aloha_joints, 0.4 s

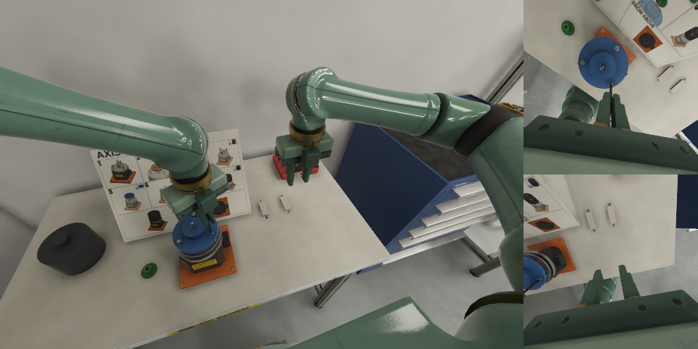R joints 84 49 -78 115 127 -120 108, 416 -214 263, 0 0 -100, -3 -100 0, 30. L joints 120 7 -124 104 129 -66 126, 395 16 233, 1 1 -100, 42 -91 0, 4. Torso joints 410. Base. Camera 119 -25 628, 66 -21 -72, -31 -95 0
[2.095, 0.118, -2.173, 1.816, 2.254, -1.152, 2.193, 0.04, 1.466, 0.859, -1.353, 2.006, 2.222, -2.100, 1.879, 0.27, 0.410, 0.000, 0.000, 0.000]

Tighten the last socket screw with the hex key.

[1.945, 0.203, -2.010, 1.808, 2.175, -1.359, 1.408, 0.00, 1.467, 0.860, -1.353, 2.005, 2.223, -2.100, 1.878, 0.27, 0.410, 0.000, 0.000, 0.000]
